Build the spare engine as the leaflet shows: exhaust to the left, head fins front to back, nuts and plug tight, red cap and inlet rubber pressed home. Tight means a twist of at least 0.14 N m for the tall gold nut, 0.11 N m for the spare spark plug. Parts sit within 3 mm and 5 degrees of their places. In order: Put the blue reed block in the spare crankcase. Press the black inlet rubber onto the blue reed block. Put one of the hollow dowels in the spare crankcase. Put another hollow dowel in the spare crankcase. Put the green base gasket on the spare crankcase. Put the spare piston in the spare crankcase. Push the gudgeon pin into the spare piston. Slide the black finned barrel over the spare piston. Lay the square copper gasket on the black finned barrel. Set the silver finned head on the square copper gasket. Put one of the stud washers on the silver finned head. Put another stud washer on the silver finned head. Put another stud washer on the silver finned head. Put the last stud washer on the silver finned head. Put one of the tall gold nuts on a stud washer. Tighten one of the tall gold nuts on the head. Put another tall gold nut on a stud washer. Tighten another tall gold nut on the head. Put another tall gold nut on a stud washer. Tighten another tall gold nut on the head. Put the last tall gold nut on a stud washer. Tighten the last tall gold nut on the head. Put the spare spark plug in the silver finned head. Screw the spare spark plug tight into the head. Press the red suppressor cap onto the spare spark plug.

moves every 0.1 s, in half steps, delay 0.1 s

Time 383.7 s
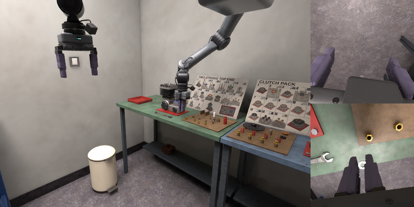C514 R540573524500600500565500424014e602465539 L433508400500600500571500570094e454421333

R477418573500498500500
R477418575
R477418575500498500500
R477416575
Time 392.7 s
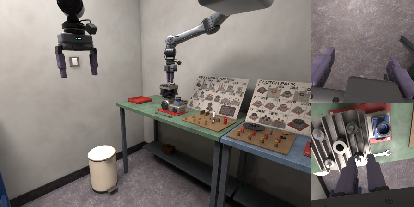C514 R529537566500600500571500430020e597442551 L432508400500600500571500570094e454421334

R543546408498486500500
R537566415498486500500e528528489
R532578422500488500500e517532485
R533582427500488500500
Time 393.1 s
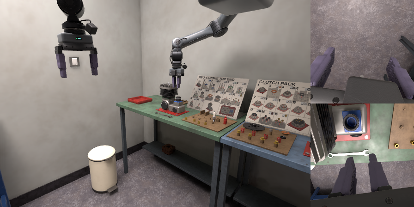C514 R538549547500600500579500439025e604449549 L433508400500600500571500570094e454421334

R533582429498488500500
R533582429500488500500
R531582428500488502500
R532582431500488502500
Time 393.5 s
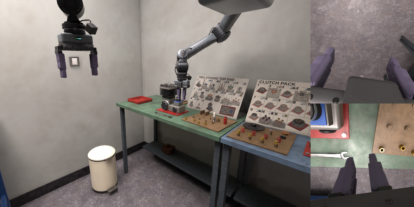C514 R545567530500600500584500446025e606458543 L433508400500600500571500570094e454421334

R529574438500490500500
R517544460
R507516485
hold
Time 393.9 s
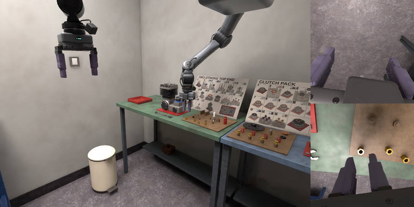C514 R550580519500600500587500451025e606464539 L433508399500600500571500570094e454421334

hold
hold
R497538506500498500500
R496572510500496500500e468528476
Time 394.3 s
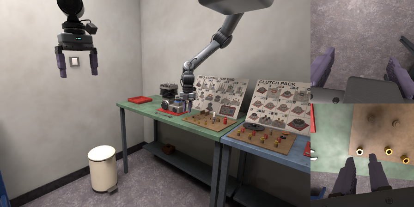C514 R550581520500600500587500451025e605465538 L433508400500600500571500570094e454421334

R498562502e471524479
R498534502
R502514502
hold
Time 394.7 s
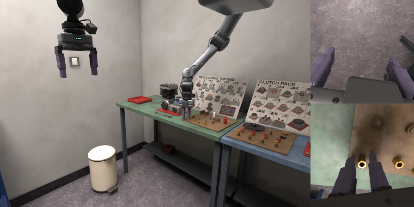C514 R550593521500600500588500452025e601469534 L433508400500600500571500570094e454421334

hold
R500500500500500500475
hold
hold
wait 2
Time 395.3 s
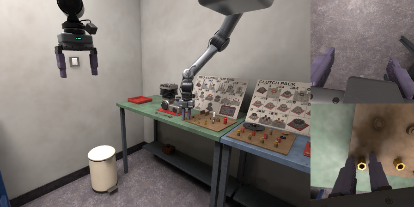C514 R550593520500600500588500453017e601469534 L433508400500600500571500570094e454421334

hold
hold
hold
R500480500
R497458506500494500500
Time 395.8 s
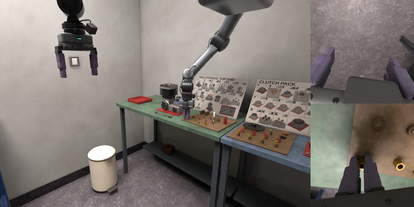C514 R550592520500600500588500453012e602469535 L433508400500600500571500570094e454421333

R490436533500466500500
R482422558500436500500
R478414569500422500500
R478414567500420500500
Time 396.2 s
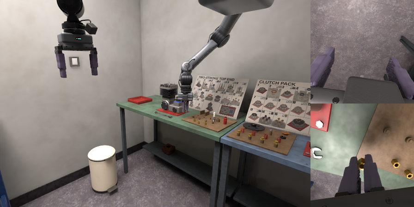C514 R547577529500600500599500484012e602457544 L433508400500600500571500570094e454421333

R478416567500422500500
R478416567500422498500e486428534
R478414567500420498500e485428530
R476416569500420500500e490432525
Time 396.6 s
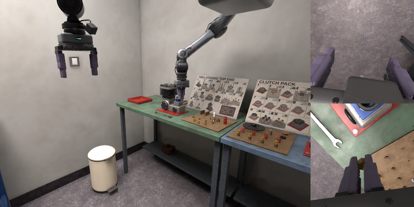C514 R542558544500600500589500545012e600441552 L433508400500600500571500570094e454421334

R478420569500420500500
R477424571500418500500
R477440575500414498500
R475458575500412498500
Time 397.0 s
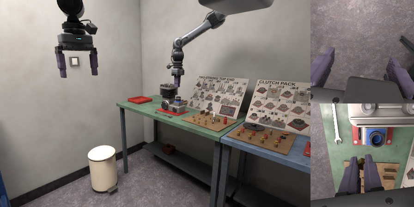C514 R537540560500600500546500589012e597428556 L433508400500600500571500570094e454421334

R473474574500412500500
R474486577500412500500
R475492575500412500500
R475494573502410500500
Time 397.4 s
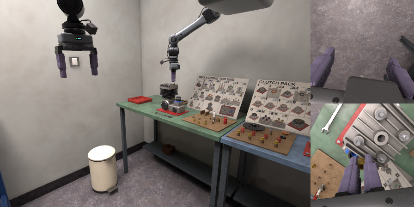C514 R531535577500600499480501598012e586424554 L433508400500600500571500570094e454421334

R475494575502410500500
R477498571500418500500
R484504544500450500500
R496512513502482500500
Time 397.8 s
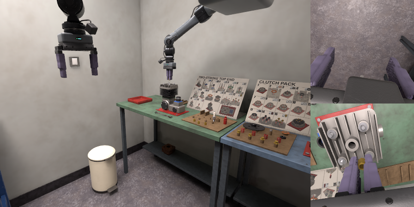C514 R526534592500600500426500567012e573425549 L432508400500600500571500570094e454421334

hold
hold
R498500500
hold
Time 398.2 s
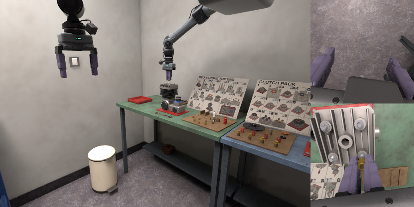C514 R526536593500600500423500564012e573426549 L433508400500600500571500570094e454421334

hold
R500508500
R500516500
R500516498
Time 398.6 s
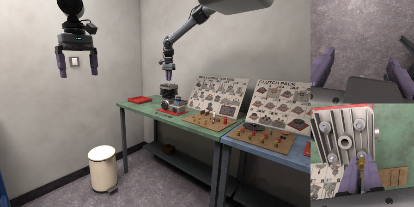C514 R526537593500600500424500565012e572427548 L433508400500600500571500570094e454421334

R500512500
R500510502
R500510500
hold
